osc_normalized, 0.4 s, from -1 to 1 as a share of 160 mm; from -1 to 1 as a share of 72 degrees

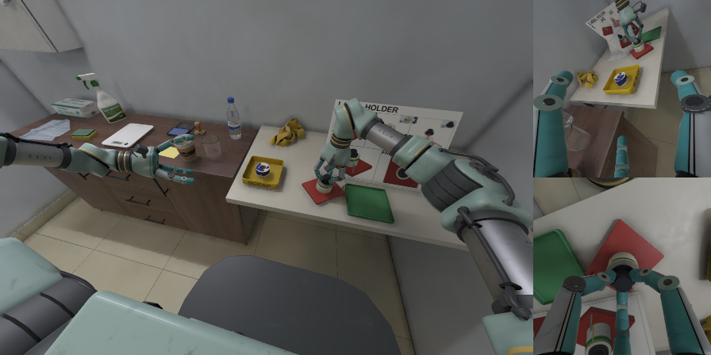R 602 -84 76, 0 0 -100, 73 68 0, 22, tips 0 -18 146, 18 10 146, -16 9 146. L 464 372 161, 50 -81 -30, -85 -53 1, 142, tips 0 82 147, 71 -41 147, -71 -41 147. Base. Camera 104 22 545, 67 17 -72, 25 -97 0

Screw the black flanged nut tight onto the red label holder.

[-0.003, 0.000, 0.013, -0.004, 0.002, 0.364, 0.58, 0.000, -0.098, 0.031, 0.106, 0.065, 0.047, -0.112, 0.057, 0.047, 0.000, 0.000, 0.000, 0.000, 0.000, 0.000, -1.00, 0.000, 0.000, 0.000, 0.000, 0.000, 0.000, 0.000, 0.000, 0.000, 0.000, 0.000, 0.000]
